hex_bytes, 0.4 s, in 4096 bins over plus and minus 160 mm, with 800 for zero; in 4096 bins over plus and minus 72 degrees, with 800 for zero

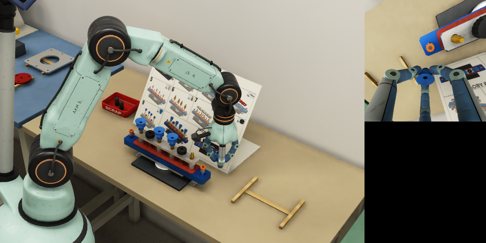R 134 1014 1237, 0 100 1, 4 -1 100, 20, tips 0 -18 146, 16 9 145, -16 9 145. Base. Camera 1966, 1 58 82, 100 -2 0

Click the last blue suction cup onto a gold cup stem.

A888475A8800805665F7680080080080080080080180E7FA800800800
